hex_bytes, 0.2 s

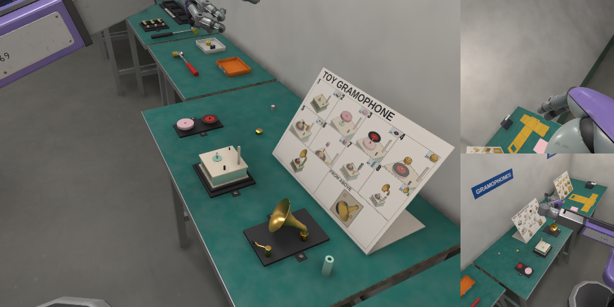R 10 183 640, 84 21 -50, -52 10 -85, 93, tips 15 -10 122, 24 103 119, 6 105 123, -9 32 79, -19 32 71. Base. Camera 692, 0 62 79, 100 1 0

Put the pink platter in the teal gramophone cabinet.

7F57F880B80C80A7F0000800800800800800800800800800800800800800800800800800800
